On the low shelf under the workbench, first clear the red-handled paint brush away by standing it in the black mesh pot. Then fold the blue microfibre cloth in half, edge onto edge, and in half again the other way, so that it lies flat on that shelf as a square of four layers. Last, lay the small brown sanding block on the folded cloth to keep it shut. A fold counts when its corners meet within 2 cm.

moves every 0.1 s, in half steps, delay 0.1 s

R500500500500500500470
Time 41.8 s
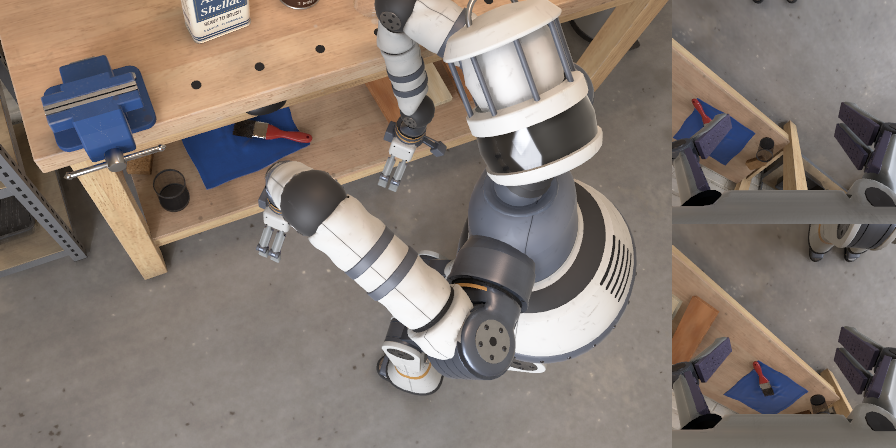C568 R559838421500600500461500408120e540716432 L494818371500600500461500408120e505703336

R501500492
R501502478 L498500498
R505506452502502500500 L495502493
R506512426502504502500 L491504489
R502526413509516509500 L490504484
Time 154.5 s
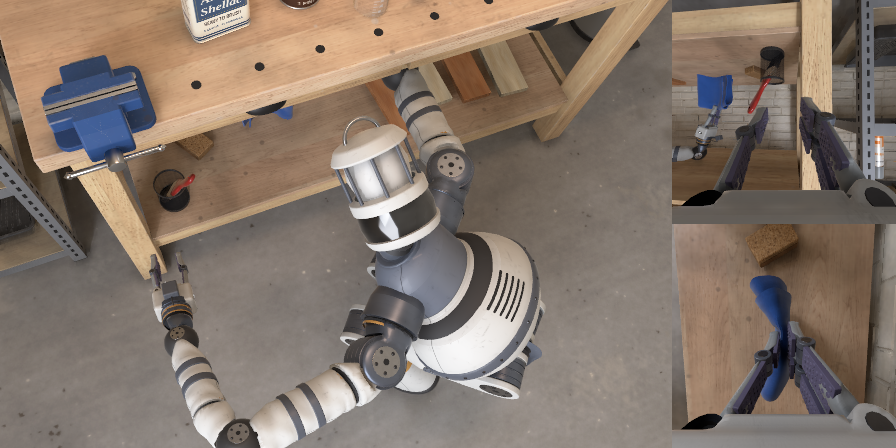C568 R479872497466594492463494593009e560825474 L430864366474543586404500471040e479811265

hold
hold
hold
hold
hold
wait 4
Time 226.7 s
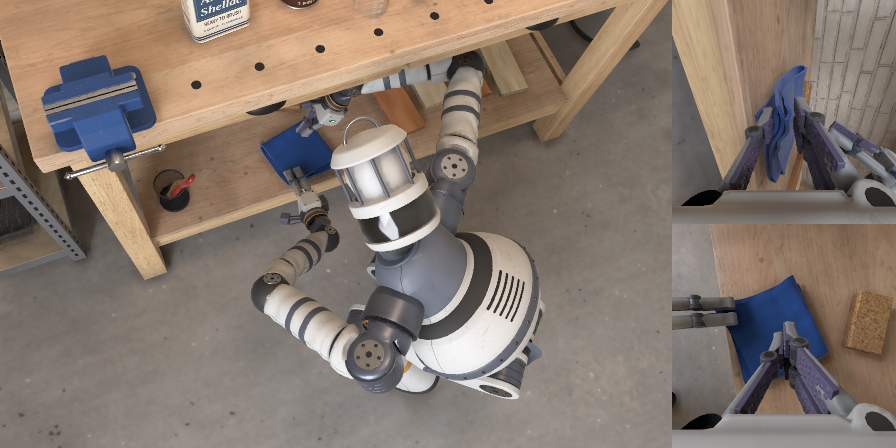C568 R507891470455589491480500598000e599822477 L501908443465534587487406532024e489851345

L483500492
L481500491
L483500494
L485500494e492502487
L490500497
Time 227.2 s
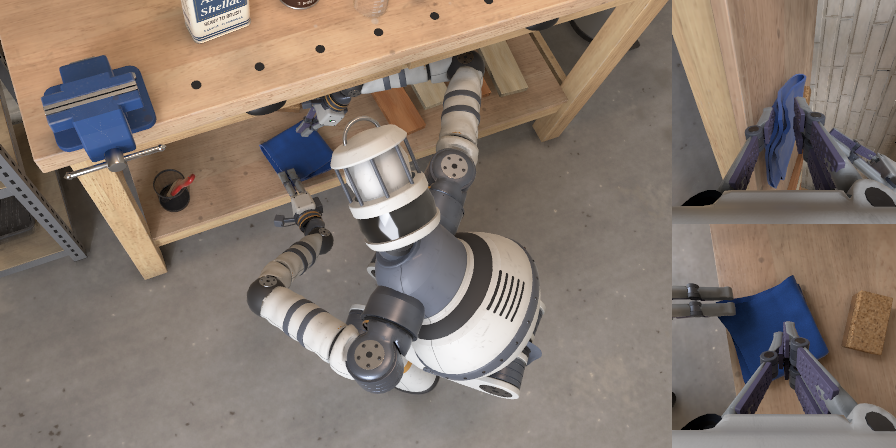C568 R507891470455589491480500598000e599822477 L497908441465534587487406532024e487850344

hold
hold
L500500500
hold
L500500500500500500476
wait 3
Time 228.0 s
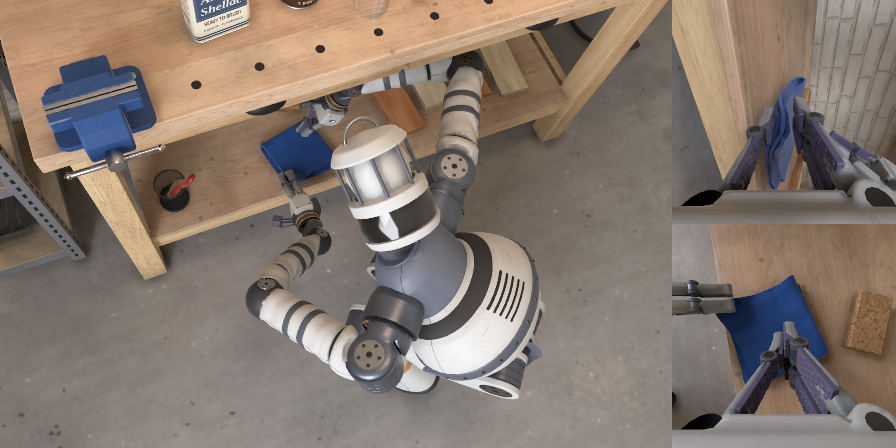C568 R507891470455589491480500598000e599822477 L496908440465534587487406532022e486851342

hold
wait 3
L505498505
L511498510
L514498512
L513500512
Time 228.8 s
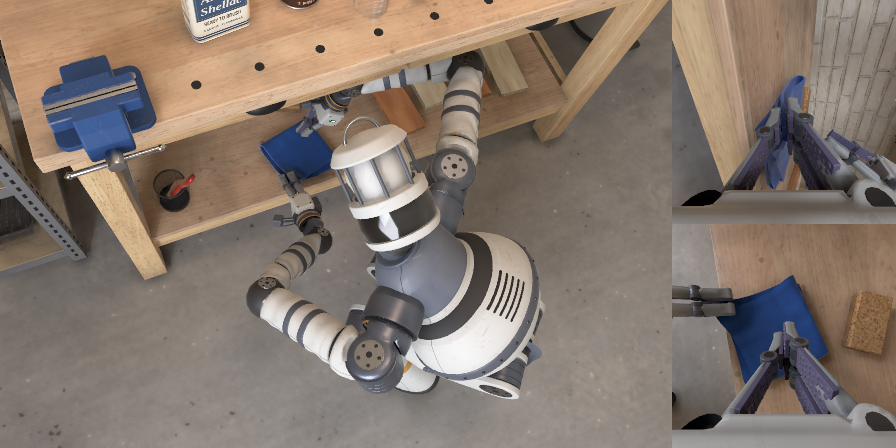C568 R507891470455589491480500598000e599822477 L497907441465534587487406532005e487851343

L507500507
hold
hold
L500492500
L498484500
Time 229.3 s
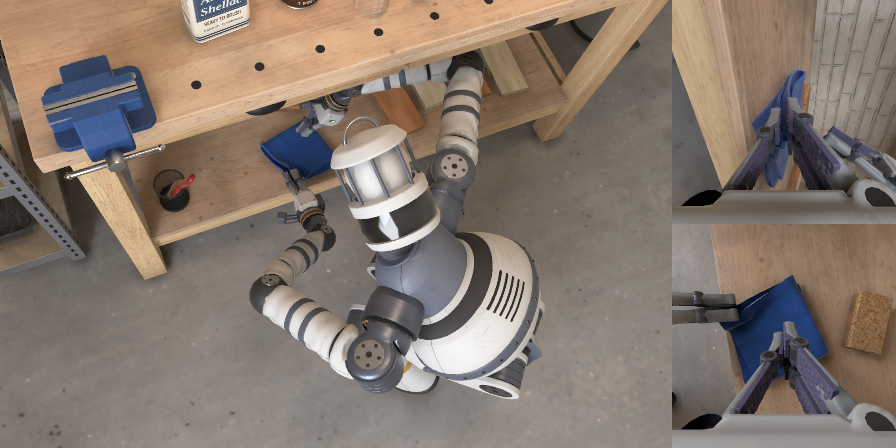C568 R507891470455589491480500598000e599822477 L498907443465534587487406532005e488851345

L500478502
L499480504
L499488504
L500496502
hold
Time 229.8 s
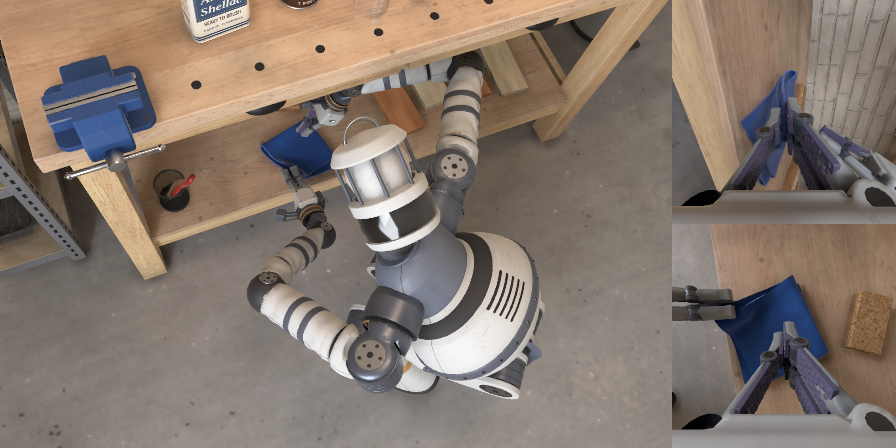C568 R507891470455589491480500598000e599822477 L498903443465534587487406532005e487848345

hold
R507504491502498500500 L502506500
R517510478506494501500 L502512500
R530518462510490499500 L502520500
R537522453512486500500 L500524498
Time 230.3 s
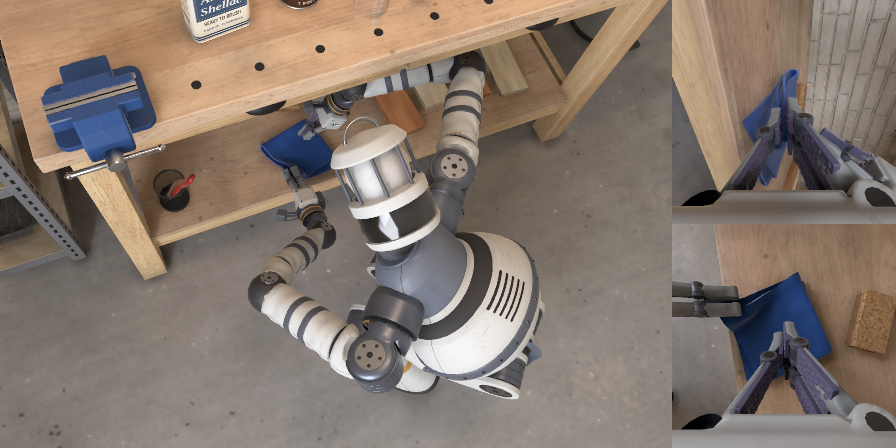C568 R510892467455589492477497597000e600822476 L499905444465534587487406531005e487849345

R542526445512484500500 L500524498
R542528445512484500500 L500520500e508518497
R537528449510486497500 L502518500
R532532458508488497500 L500514500
R522536471 L500512500
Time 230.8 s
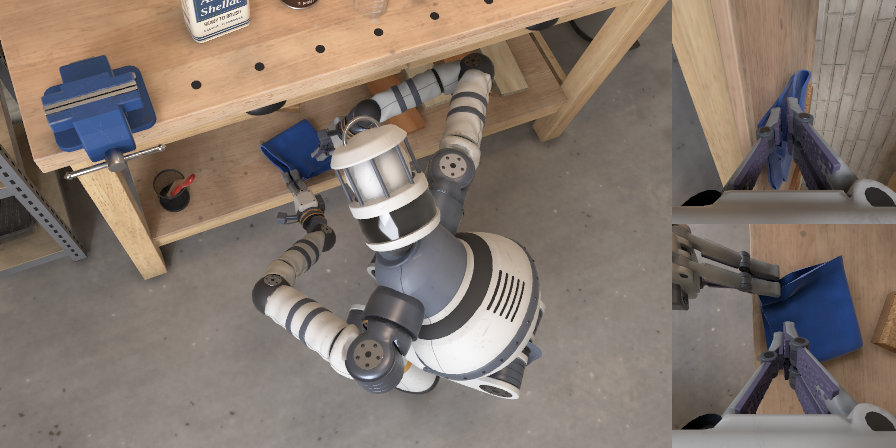C568 R518898456456590496467488593000e605823475 L499910443465534587487406531005e489853345

R512540484502496500500 L500510500
R503534492
R501524496500500500500
R500512498
hold
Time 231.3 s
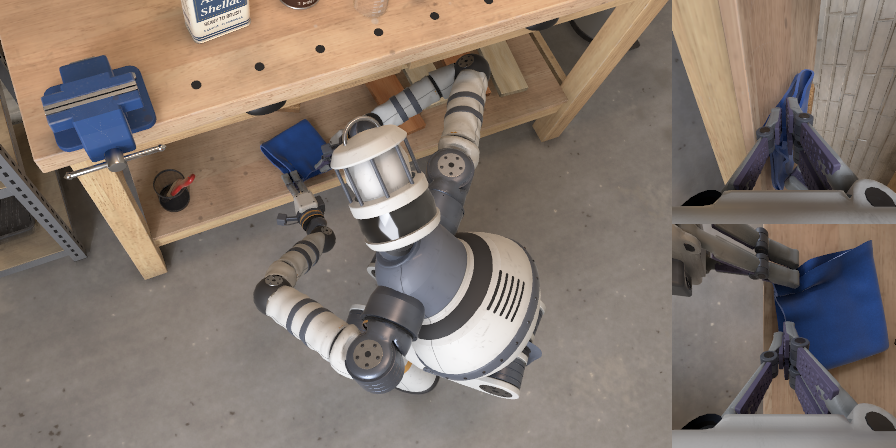C568 R521906451457590497464486592000e603825476 L499911443465534587487406531005e490854345

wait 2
R500504500
R500512498
R500518498
R500518498
R500514500
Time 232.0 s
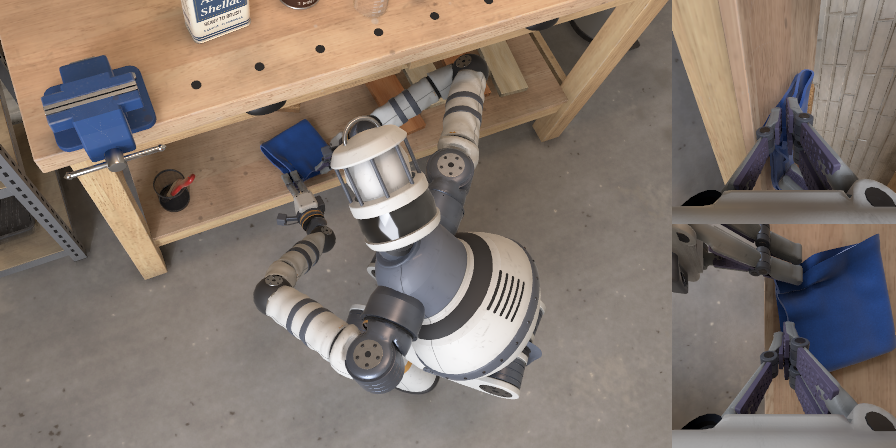C568 R521909451457590497464486592000e601825476 L499911443465534587487406531005e490854345

R502510500
R502508500
R502504500
hold
R504504503
R508504503
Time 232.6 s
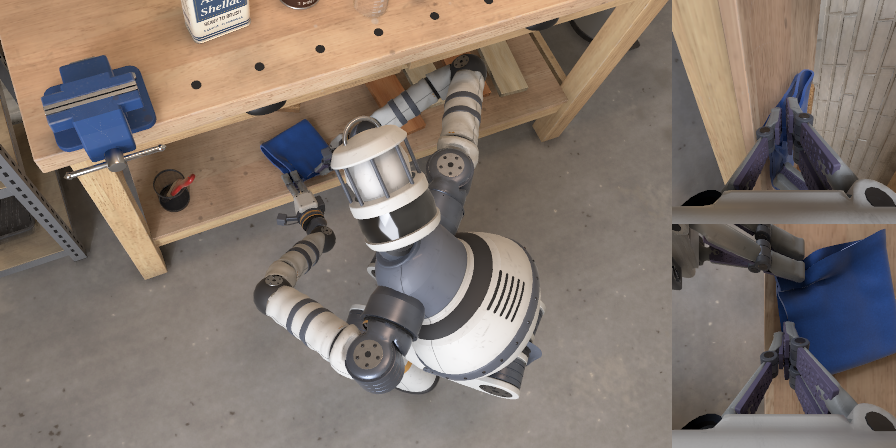C568 R521910451456590497463485592000e601826476 L499911443465534587487406531005e490854345

R512504504
R512504504
R511504506
R511504506
R510504503
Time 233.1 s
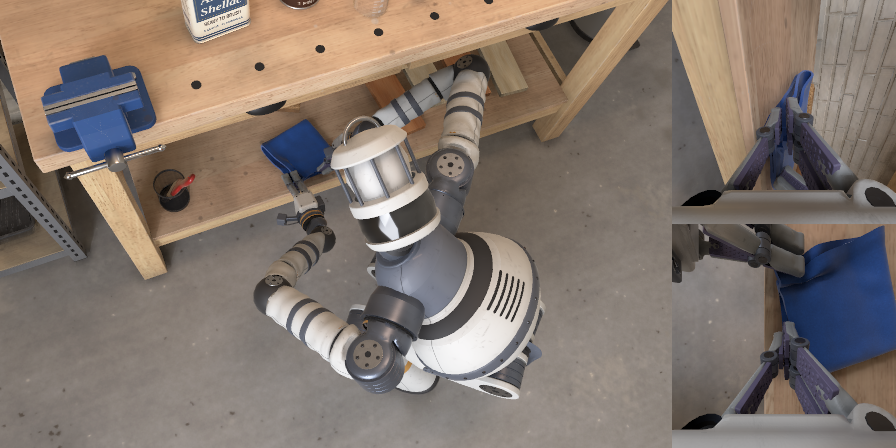C568 R523910452456590497463485592000e603825476 L499911443465534587487406531005e490854345

R508504501
hold
hold
hold
R504502501
R506504503498500498500
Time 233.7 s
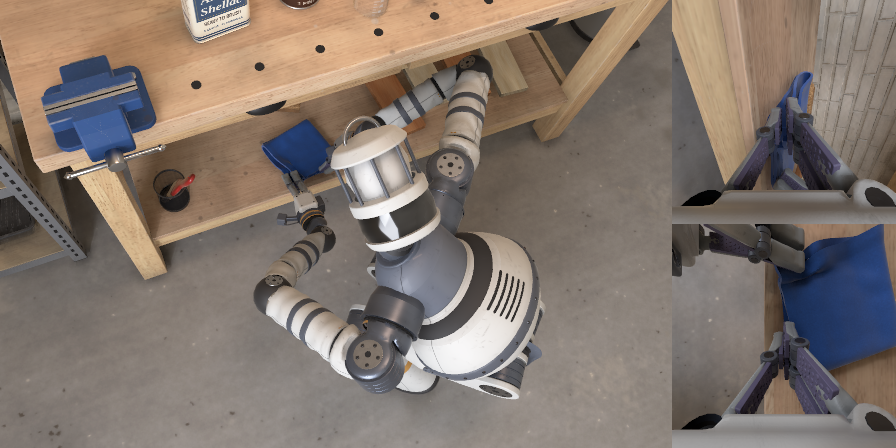C568 R524910452456590497463485592000e604825475 L499911444465534587487406531005e490854345

R508504503
R508504503498500500500
R508504503
hold
hold
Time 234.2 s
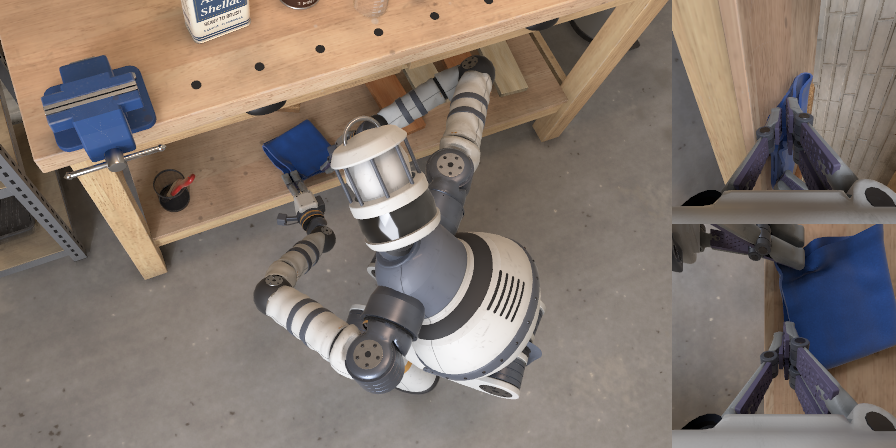C568 R525910453456590496463486592000e605825475 L499911444465534587487406531005e490854345

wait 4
R504496501
R502490500
R497478504498502498500
R491468509
R479458519496506499500
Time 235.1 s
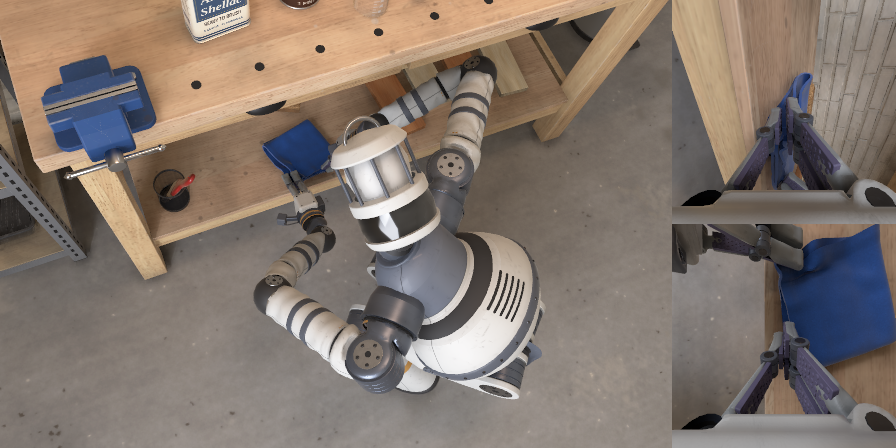C568 R525908453457590496464487592000e607824474 L499911444465534587487406531005e490854345

R470456528494508501500
R461456537492512501500
R454460542490512501500
R451464546488512500500
R451466546488512500500
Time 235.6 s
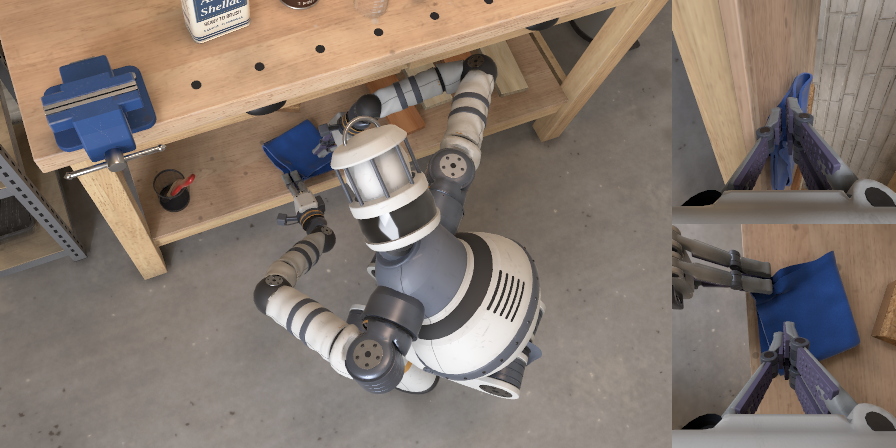C568 R518898460456590494470492595000e606823475 L499911443465534587487406531005e490854345

R458472541490512501500
R465478532494510501500
R477484523496508501500
R486490514
hold
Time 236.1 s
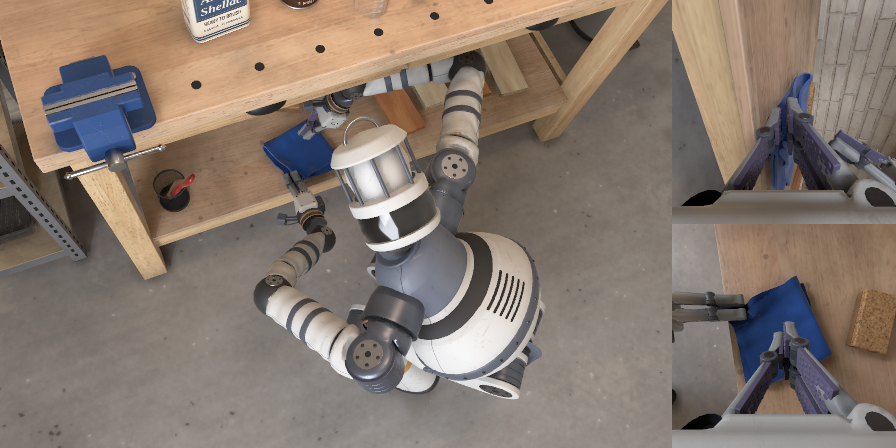C568 R508891469455589490479500598000e599822477 L499911444465534587487406531005e490854345

hold
hold
L498498500498500500519
L498494500
L500490500
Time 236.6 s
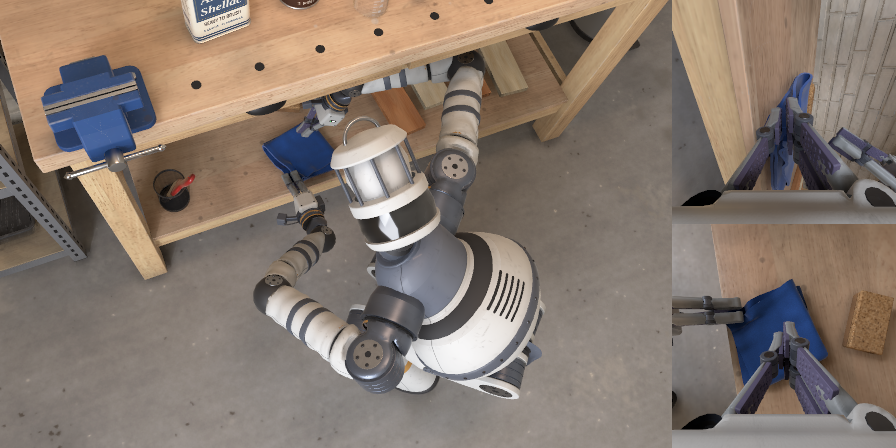C568 R508891470455589491480500598000e599822477 L499911443465534587487406532005e490854345

L500490500
L500490500
L500490500
L500494500
L500496500
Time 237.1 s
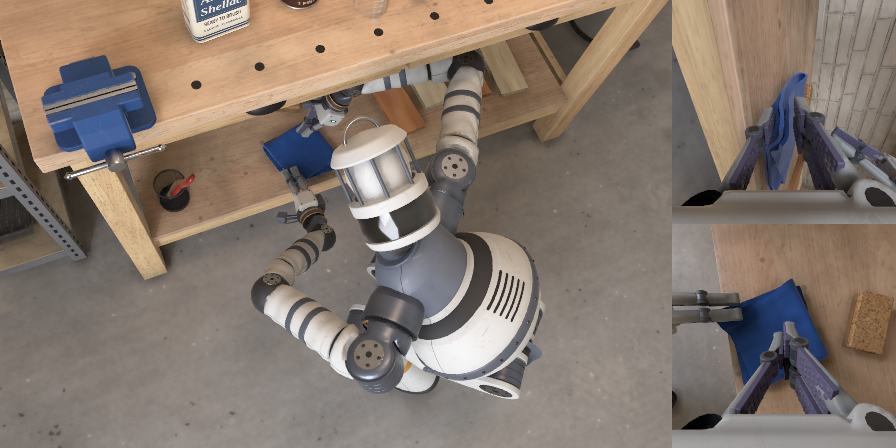C568 R508891470455589491480500598000e599822477 L499909443465535587487406532024e489852345

L501498496
L503498490
L506500485
L511500481
L513500478
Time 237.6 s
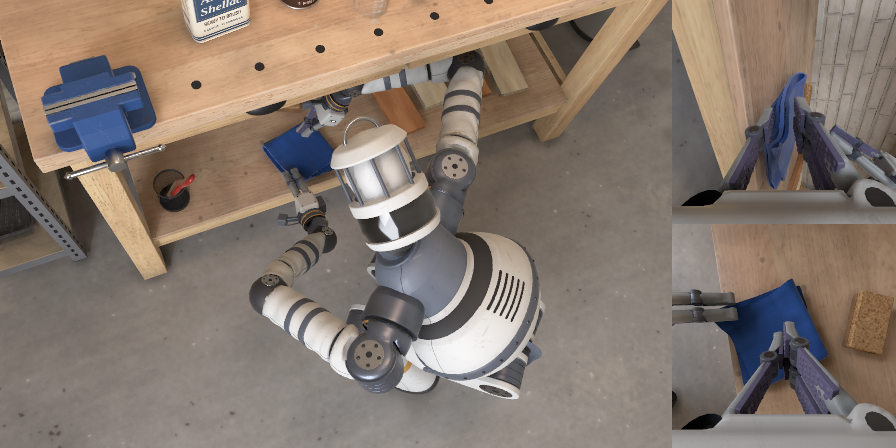C568 R508891470455589491480500598000e599822477 L499908441465535587487406532024e488851344

L513500476
L514502472
L516500470e494494497
L517500468e494490499
L517500466
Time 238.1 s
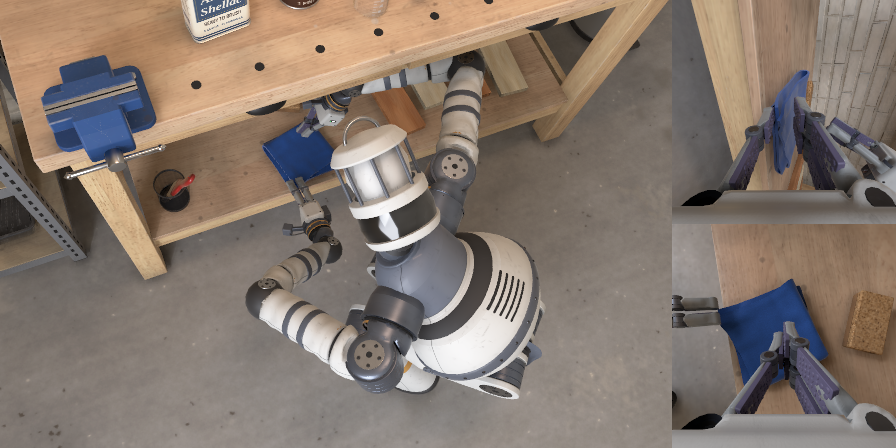C568 R508891470455589491480500598000e599822477 L503908434465535587487406532024e486851342

L517500468
L516500470
L511500477
L508500485
L505500493
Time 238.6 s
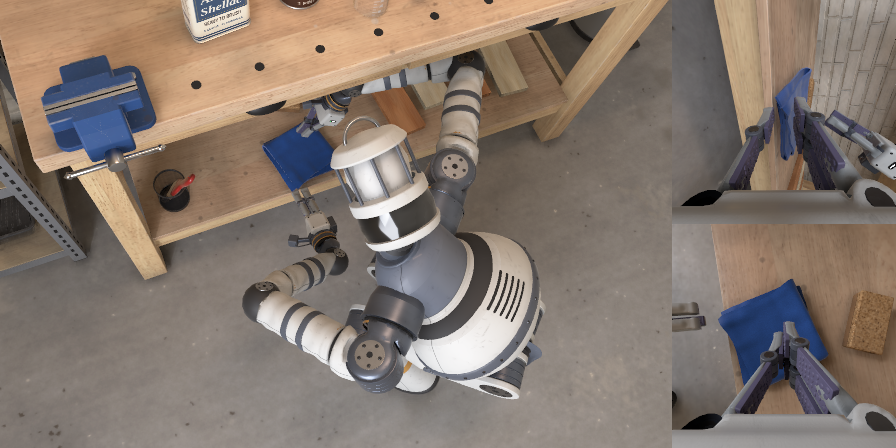C568 R508891470455589491480500598000e599822477 L507908427465535587487406532024e484850340

hold
hold
hold
R505502495
R512506487502496500500
R526512475506492501500
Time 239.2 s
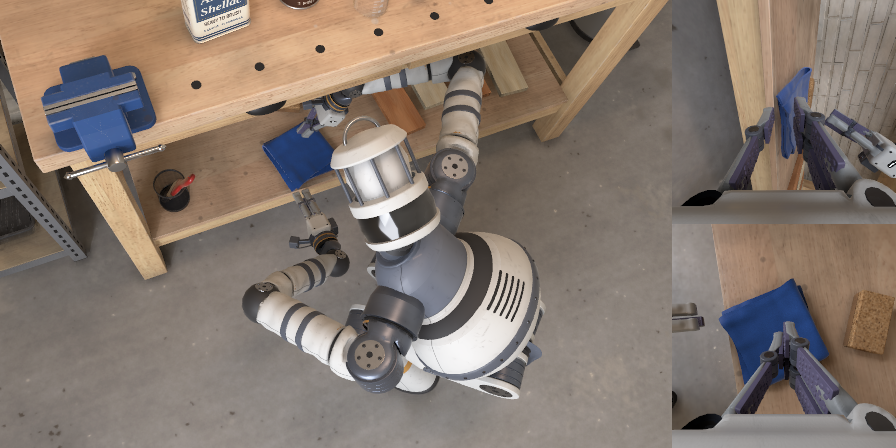C568 R508891469455589491479500598000e599822477 L507908427465535587487406532024e484850340

R537516463510490499500
R547522450512488500500
R554526443512484498500
R552534443512484500500
R548540448510486499500
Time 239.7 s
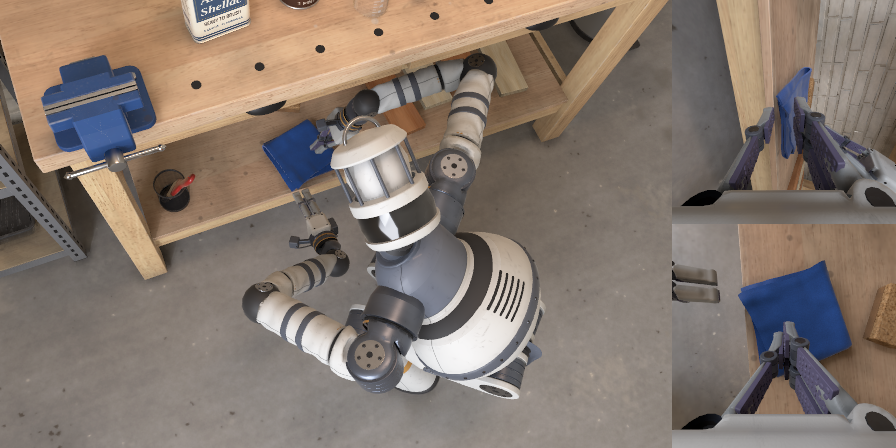C568 R517895460456590494471492595000e606823475 L507908427465534587487406532024e484850340

R535544462506490499500
R524544475504494499500
R512536487502496498500
R505526495
R502522500
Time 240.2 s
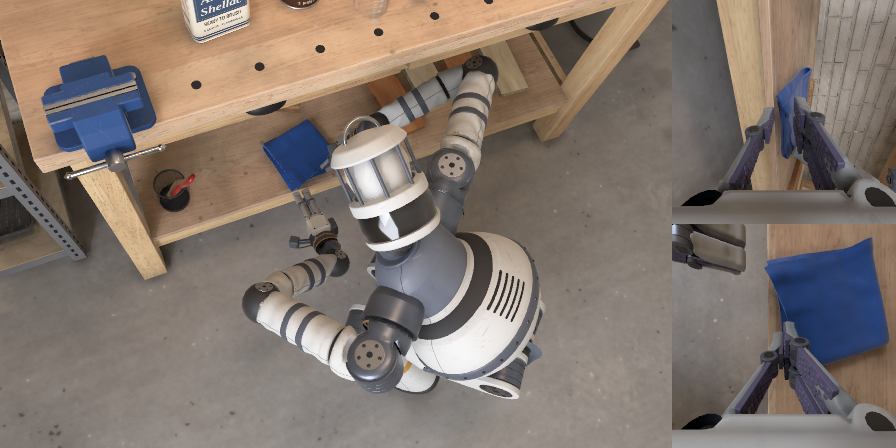C568 R525906451457590496463486592000e607824474 L507908427465535587487406532024e484850340

R500520502
R500516500
R500512500
R504506503
R505502505
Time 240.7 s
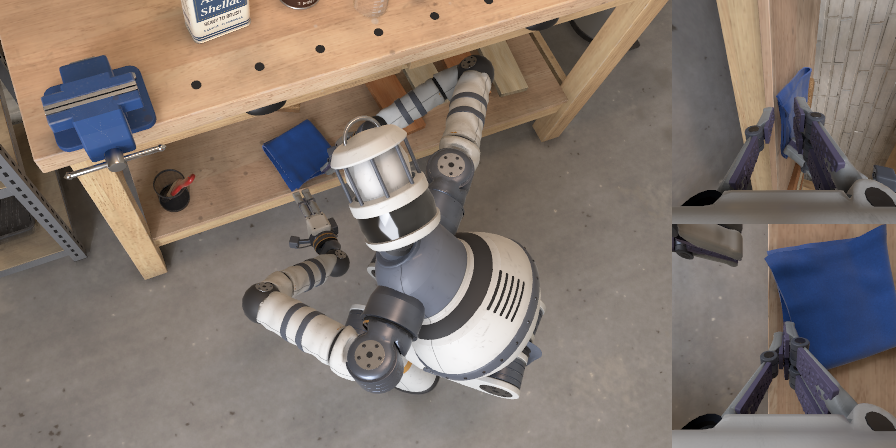C568 R525910451457590496463486592000e605825475 L507908427465535587487406532024e484850340

R507500505
R507500505
R507500505
R507500507
R507502507
